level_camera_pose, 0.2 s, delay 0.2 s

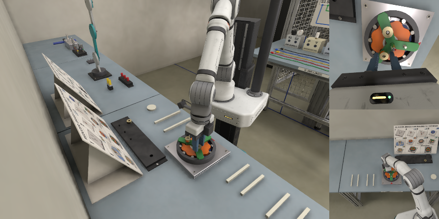R 103 542 546, 0 100 -1, 67 1 74, 29. Camera 619, -3 56 82, 100 4 0
R526635386500600499567501574029

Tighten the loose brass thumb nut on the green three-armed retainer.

R526635386499600500483500598029
